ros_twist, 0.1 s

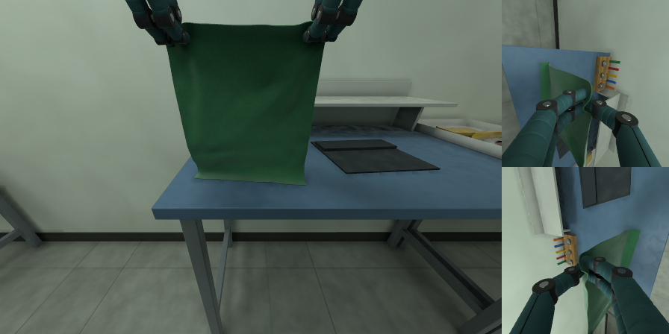R 503 -96 1119, 70 6 -72, -72 0 -70, 0, tips 0 -6 146, 12 2 147, -12 4 147. L 500 108 1116, 70 -5 -71, 71 0 70, 0, tips 0 6 146, 12 -5 148, -12 -4 146. Base. Head 0 29. Camera 199 0 1060, 88 0 -48, 0 -100 0

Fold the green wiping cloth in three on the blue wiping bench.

right_twist: {linear: {x: 0.001, y: -0.001, z: 0.111}, angular: {x: 0.00, y: 0.15, z: 0.00}}
right_gripper: {position: 0.000}
right_thumb: {thumb_x: 0.000, thumb_y: 0.000, thumb_z: 0.000}
right_index: {index_x: 0.000, index_y: 0.000, index_z: 0.000}
right_middle: {middle_x: 0.000, middle_y: 0.000, middle_z: 0.000}
left_twist: {linear: {x: 0.013, y: -0.002, z: 0.106}, angular: {x: -0.01, y: 0.08, z: 0.08}}
left_gripper: {position: 0.000}
left_thumb: {thumb_x: 0.000, thumb_y: 0.000, thumb_z: 0.000}
left_index: {index_x: 0.000, index_y: 0.000, index_z: 0.000}
left_middle: {middle_x: 0.000, middle_y: 0.000, middle_z: 0.000}
cmd_vel: {linear: {x: 0.000, y: 0.000}, angular: {z: 0.00}}
head: {pan: 0.00, tilt: 0.00}
